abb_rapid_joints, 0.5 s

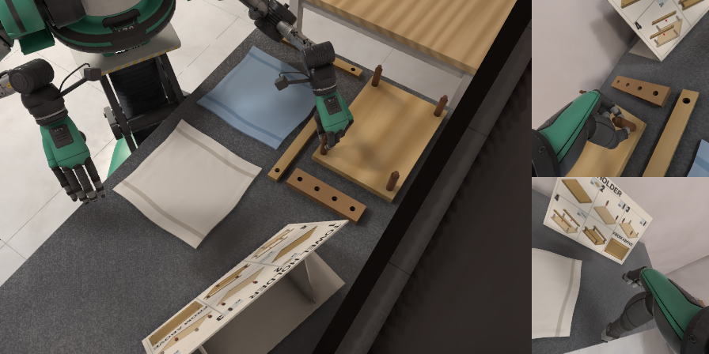R joints 70 63 -44 131 61 -95 56, 456 -198 213, 0 0 -100, 100 0 0, 96, tips 15 -12 123, 21 106 124, 4 106 125, -13 107 122, -28 104 102. L joints 23 39 1 110 38 -83 9, 534 339 70, 2 -1 -100, -100 4 -2, 5, tips 16 -32 124, 16 -60 124, 6 -45 63, -10 -43 56, -22 -41 51. Torso joints 231. Base. Camera 1093 -113 1077, -46 23 -86, 46 89 0
T_ROB_R: MoveAbsJ [70.0,62.6,-44.1,131.2,61.0,-94.7,56.0], vmax, fine, tool0;
T_ROB_R: g_MoveTo 96.0;
T_ROB_R: Set_thumb [15.0,-11.9,123.1];
T_ROB_R: Set_index [21.1,105.6,124.2];
T_ROB_R: Set_middle [3.9,106.2,125.3];
T_ROB_R: Set_ring [-12.5,106.7,121.6];
T_ROB_R: Set_little [-28.2,104.3,102.2];
T_ROB_L: MoveAbsJ [22.7,38.9,1.3,109.7,37.8,-82.8,9.5], vmax, fine, tool0;
T_ROB_L: g_MoveTo 5.2;
T_ROB_L: Set_thumb [16.3,-32.3,123.5];
T_ROB_L: Set_index [16.2,-60.2,124.5];
T_ROB_L: Set_middle [6.4,-44.8,62.8];
T_ROB_L: Set_ring [-10.3,-42.8,55.8];
T_ROB_L: Set_little [-22.2,-41.4,50.9];
Set_torso [230.5];
Set_base [0.0,0.0,0.0];

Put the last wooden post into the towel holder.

T_ROB_L: MoveAbsJ [24.2,39.4,1.3,110.0,38.4,-84.4,9.7], vmax, fine, tool0;
T_ROB_L: g_MoveTo 13.6;
T_ROB_L: Set_thumb [14.7,-27.2,123.7];
T_ROB_L: Set_index [16.3,-66.5,124.6];
T_ROB_L: Set_middle [6.4,-44.3,64.8];
T_ROB_L: Set_ring [-10.2,-41.8,57.8];
T_ROB_L: Set_little [-21.6,-40.3,52.0];
Set_base [0.0,-0.1,0.0];
